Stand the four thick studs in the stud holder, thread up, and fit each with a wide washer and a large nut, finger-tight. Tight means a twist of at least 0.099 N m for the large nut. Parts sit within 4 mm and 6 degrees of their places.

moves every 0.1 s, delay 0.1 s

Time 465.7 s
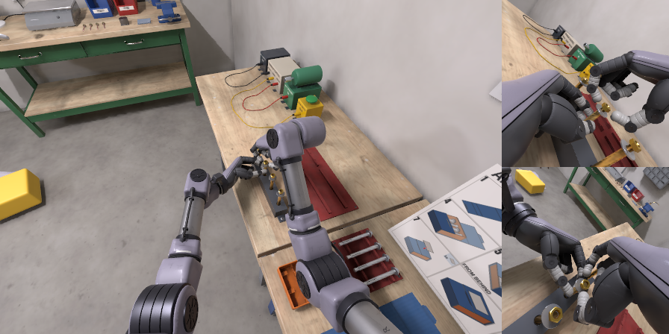C552 R514639364501600500426500567013t515526608i523566610m505543574r489540566l473537559e541626278 L512646363599516502502500400005t515462624i521443625m505442625r488457556l472459551e465616260 E484552

R499500501499452500500
R499499500499453500500
R499499500499457501500
R499499499499472501500
hold
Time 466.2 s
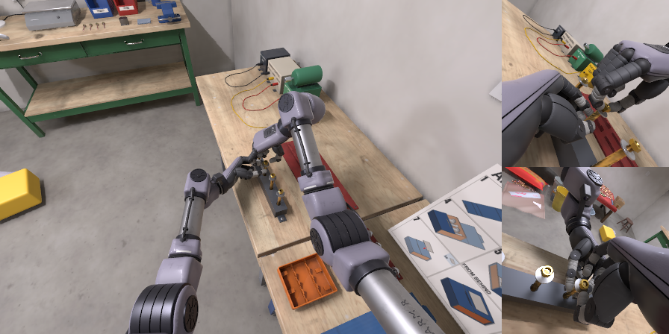C552 R513639364500600500401500486013t515526608i523566610m505543574r489540566l473537559e545606293 L512646363599516502502500400005t515462624i521443625m505442625r488457556l472459551e465616259 E484552

hold
R500501499500500500500
hold
R500500500t501501500i500499500
Rt500505500i499495500
hold
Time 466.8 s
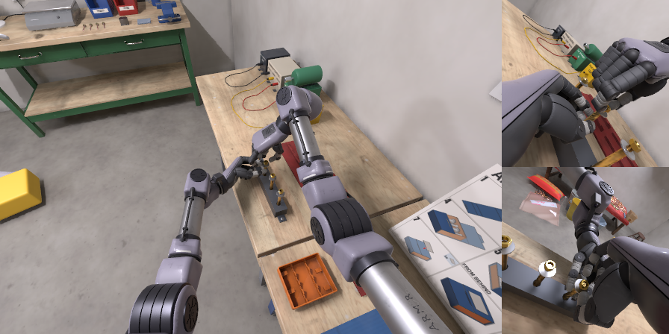C552 R513639364500600500403500477013t515526608i523566610m505543574r489540566l473537559e545602295 L512646363599516502502500400005t515462624i521443625m505442625r488457556l472459551e465616260 E484552

Rt500504500i500495500
Ri499495500
Rt500502500i499495500
Rt500502500i499495500
Rt500503500i500497500
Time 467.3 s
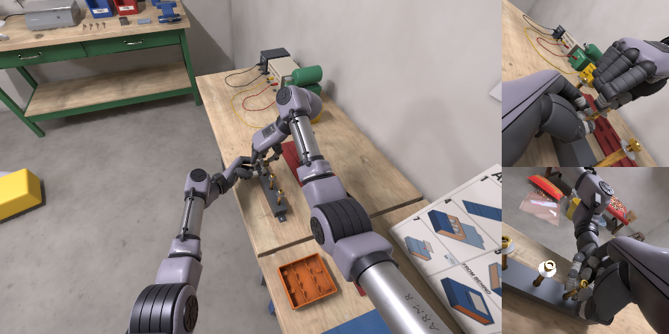C552 R513639364500600500403500477004t515532608i522558610m505543574r489540566l473537559e545602295 L512646363599516502502500400005t515462624i521443625m505442625r488457556l472459551e465616260 E484552

Rt500500499i500498499
Rt501503498i500496497m500500498r500500498l500500499
Rt501507496i499493495m500500497r500500497l500500497
Rm500500497
R501500500500502500500t501508497i499492496m500500497r500500497
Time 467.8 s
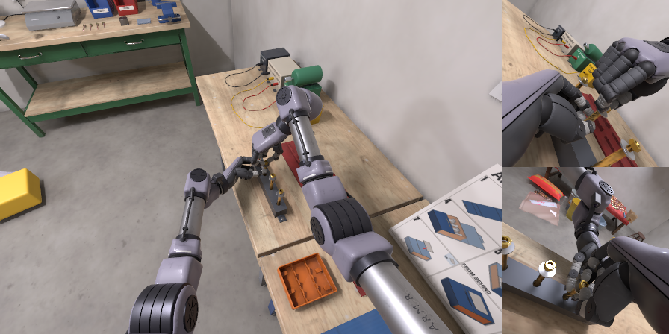C552 R513639364500600500403500477001t515533608i522556609m505543572r489540564l473538558e545602295 L512646363599516502502500400005t515462624i521443625m505442625r488457556l472459551e465616260 E484552

R501500501500519500500m500500497r500500497l500500498
R502500501500537500500m500500497l500500498
R502501498500547500500m500500497r500500497l500500498
R502501498500552500500m500500497l500501498
R502501499500554500500
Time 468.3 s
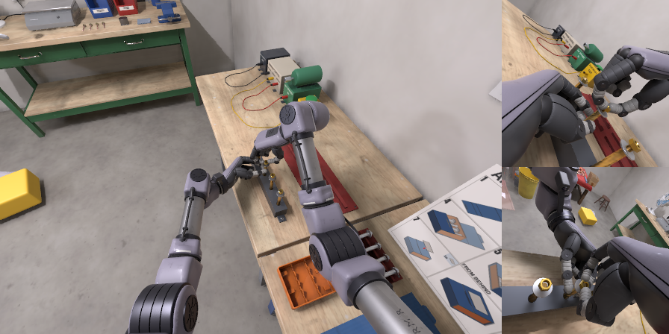C551 R513639366500600500406500533001t514533608i522555609m505543568r489540560l473537555e546617289 L511646365599516503503500400005t515462624i521442625m505442625r488457556l472459551e465615262 E484552

R502500499500553500500t503508497m500500497r500501498l500501498
R502500498500552499500
R501500498500553499500
R501500497500552499500m500501498r500501499l500501499
R501501497500552499500
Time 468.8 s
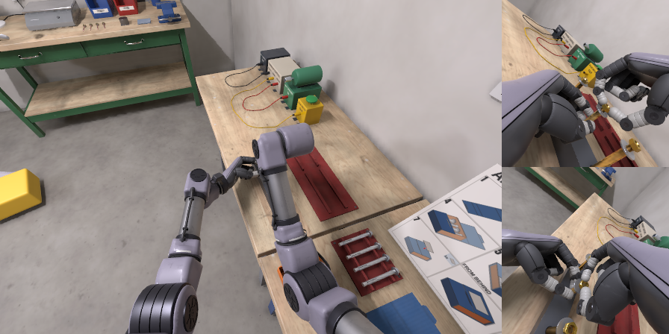C552 R515639364499600499479500598000t514534608i522556609m505543564r488541557l473539552e533629272 L512646363599516502502500400005t515462624i521443625m505442625r488457556l472459551e465616260 E484552

R500501497500552498500
R499500497499553498500m500501499r500501499l500501499
R498500497499552499500
R499501497500553499500
R498501497499553498500
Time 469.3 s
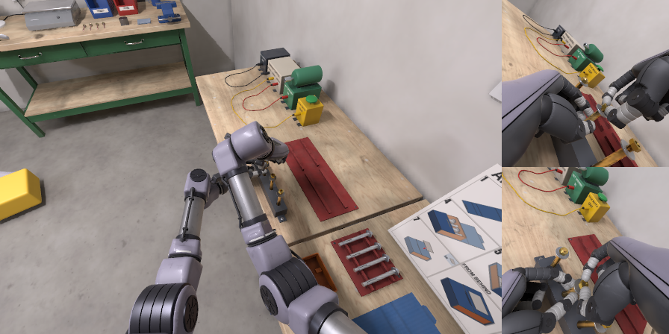C552 R515639362498600500570501571001t515534608i522556609m505545562r488543556l472540551e520622271 L512646363599516502502500400005t515462624i521443625m505442625r488457556l472459551e465616259 E484552

R497501498499551499500
R499500498500538499500
R501500498500517499500
hold
R500500499
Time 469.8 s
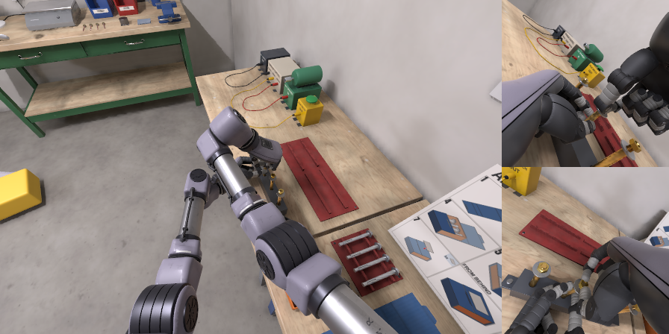C552 R515639362500600501599500515001t515534608i522556609m505545562r488543556l472540551e518603282 L512646363599516502502500400005t515462624i521443625m505442625r488457556l472459551e465616259 E484552

Rt502506497
Rt501503499i500496498
Rt499500500i500499500
Rt500499500i500501500
hold
Rt500499500i500501500
Rt500498500i500501500
Rt500494500i500506500m500500501r500500501l500500501
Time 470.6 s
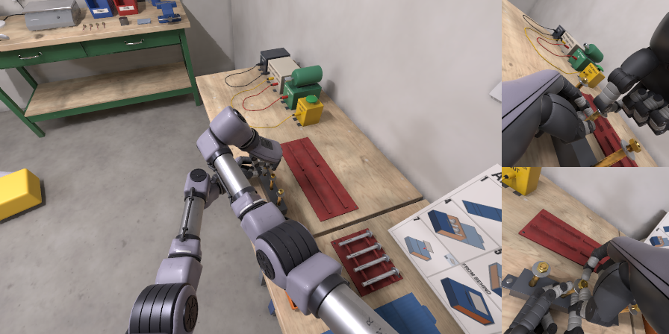C552 R515639362500600500599500515004t515532608i522558610m505545562r488543556l472540551e518603282 L512646363599516502502500400005t515462624i521443625m505442625r488457556l472459551e465616260 E484552

Rt501493500i501510499m500499505r500499505l500499504
Rt501496500m500498508
Ri500504500m500499508r500499505l500499504
Rm500500506r500499505l500499504
Ri500499500m500500504l500499504
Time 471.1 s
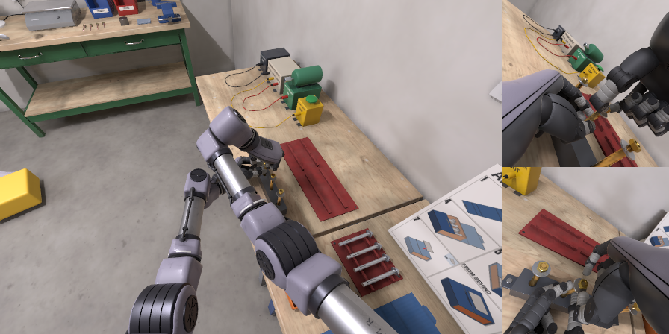C552 R514639362500600500599500515014t515527608i523567609m505543570r488542561l473539555e518603282 L512646363599516502502500400005t515462624i521443625m505442625r488457556l472459551e465616260 E484552

R500500500499487500500i500499500m500500503r500499504l500499503
R500500501499466500500r500499502l500499502
R500500500500453500500
R501500499501448500500
R502500501501447500500
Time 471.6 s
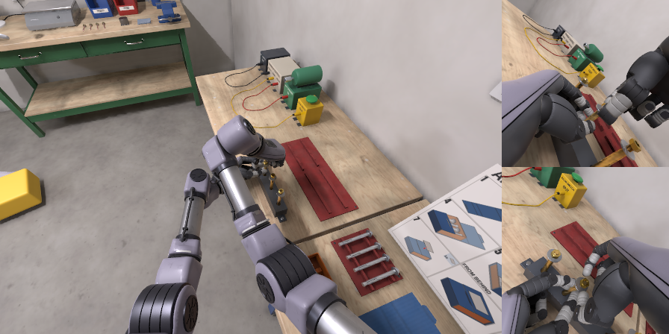C552 R514639362500600499578501563013t515527608i523566609m505543574r489540566l473538559e518615275 L512646363599516502502500400005t515462624i521443625m505442625r488457556l472459551e465616260 E484552

R502500501500447500500
R501500501500447500500
R500500502501447500500
R500500502501446500500
R500500502500448501500
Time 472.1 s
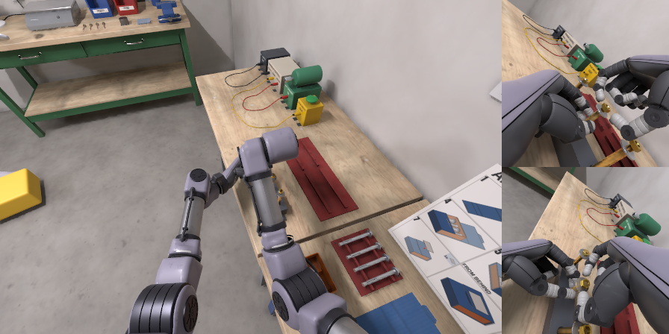C552 R515639363501600500488500599013t515527608i523566609m505543574r489540566l473538559e526628269 L512646363599516502502500400005t515462624i521443625m505442625r488457556l472459551e465616260 E484552

R500500502499448501500
R500500502499448500500
R499500501499447500500
R499500501499446501500
R499499501498450501500
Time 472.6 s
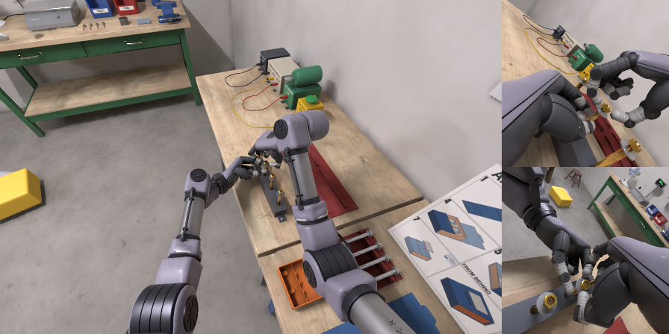C552 R514639364502600501410501544013t515526608i523566609m505543574r489540566l473538559e543624281 L512646363599516502502500400005t515462624i521443625m505442625r488457556l472459551e465616260 E484552

R499499500498454501500
R499499500499460501500
R499499500500475501500
hold
R500501499499499500500
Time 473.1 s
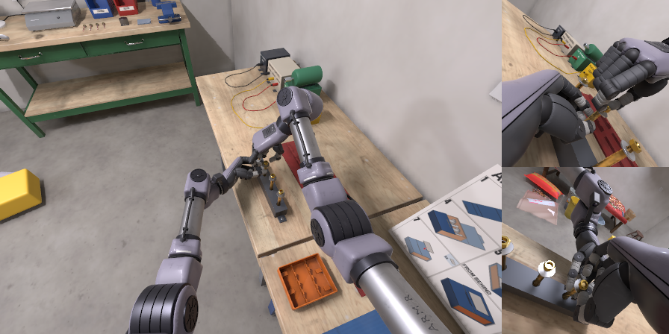C552 R513639364500600500402500478013t515526608i523566609m505543574r489540566l473538559e545603294 L512646363599516502502500400005t515462624i521443625m505442625r488457556l472459551e465616259 E484552

hold
hold
hold
hold
R501500499
hold
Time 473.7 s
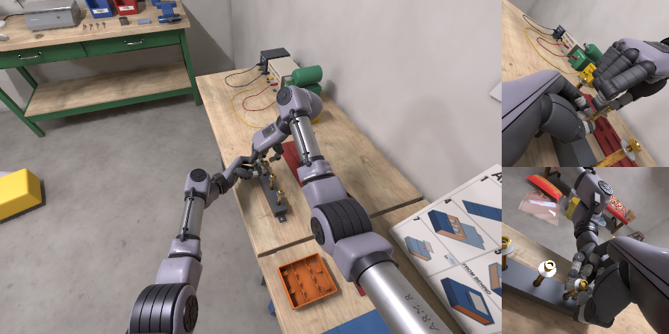C552 R513639364500600500402500478013t515526608i523566609m505543574r489540566l473538559e545602295 L512646363599516502502500400005t515462624i521443625m505442625r488457556l472459551e465616260 E484552

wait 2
Rt500503500i500497500
Rt500504500i500495500
Rt500504500
Rt500503500i500495500
Ri500495500
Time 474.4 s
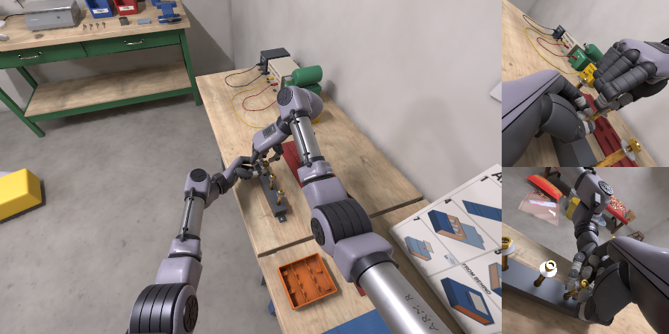C552 R514639364500600500402500478007t516530608i522562610m505543574r489540566l473538559e545603294 L512646363599516502502500400005t515462624i521443625m505442625r488457556l472459551e465616260 E484552

Rt500502500i500495500
Rt500503500i500495500
Rt500503500i500500499
Rt500499500i500499499
Rt501502499i500496498m500500499r500500499l500500499
Rt501505497i500492496m500500497r500500497l500500497
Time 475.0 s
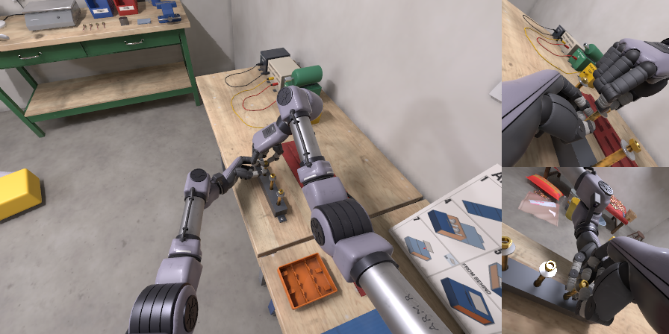C552 R514639364500600500402500478003t515532608i522558609m505543574r489540566l473538559e545603294 L512646363599516502502500400005t515462624i521443625m505442625r488457556l472459551e465616260 E484552

Rt501508497i499492496
R501501500500510500500m500500497r500500497
R501501500500529500500t501508497i499492496m500500497r500500497l500500498
R502501499500542500500m500500497l500500498
R502501498500549500500m500500497r500500497l500500498
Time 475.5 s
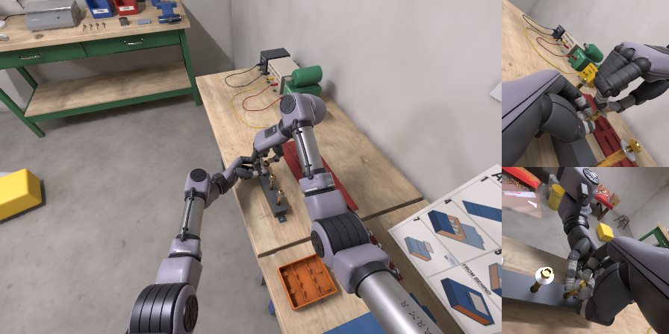C551 R513639366500600500400500506001t515534608i522556609m505544570r489540561l473538556e546610294 L511646365599516503503500400005t515462624i521443625m505442625r488457556l472459551e465616261 E484552

R502501498500552500500m500500497r500501497l500500498
R502501498500553500500
R502501498500553500500m500500497r500501498l500501498
R502501498500553499500
R502502497500554499500t503507497m500500497r500501498l500501498
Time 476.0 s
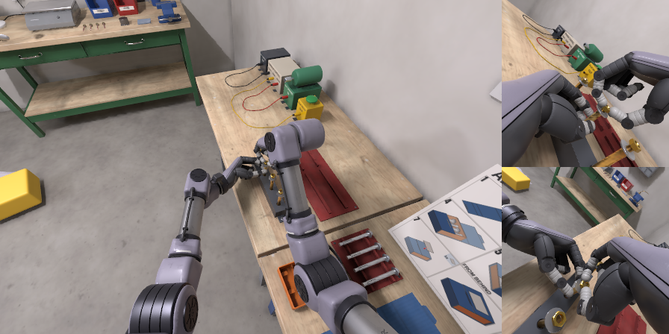C552 R515639364499600500450500587000t514534608i522556609m505544565r488541558l473538553e539628275 L512646363599516502502500400005t515462624i521443625m505442625r488457556l472459551e465616260 E484552

R501502496500553499500
R501501496500552498500
R501501496499553498500m500501499r500501499l500501499
R500501496499553499500
R499501497500553499500
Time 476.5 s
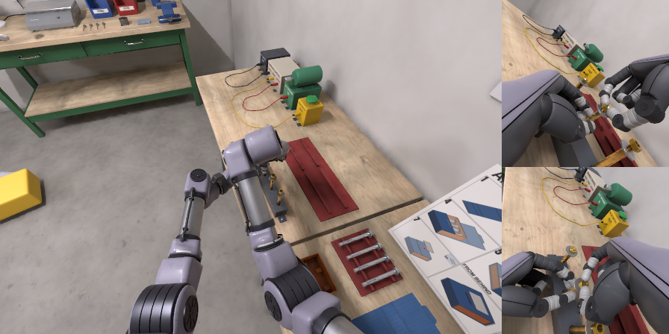C552 R515639363499600499546501589001t516535608i522556610m505544563r488543556l472539551e522626269 L512646363599516502502500400005t515462624i521443625m505442625r488457556l472459551e465616259 E484552

R498501497500553498500
R498501497499552499500
R499501497499546499500
R500501497500526499500
R500500498500509500500
